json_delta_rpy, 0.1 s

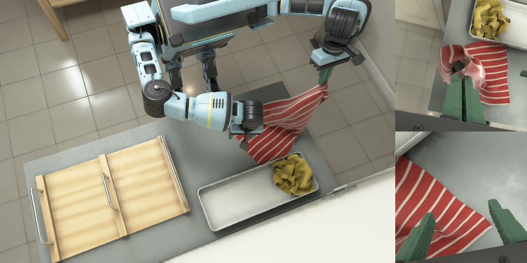R 540 -18 133, 0 0 -100, -33 -94 0, 70. L 516 243 363, 34 0 -94, 0 -100 0, 2. Base. Camera 829 -350 1205, -32 16 -94, 35 94 4

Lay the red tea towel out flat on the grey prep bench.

{"right": {"position": {"x": -9.8, "y": 1.6, "z": -5.5}, "rotation": {"roll": 0.0, "pitch": 0.0, "yaw": 2.7}, "grip": 0.55}, "left": {"grip": 0.00}}
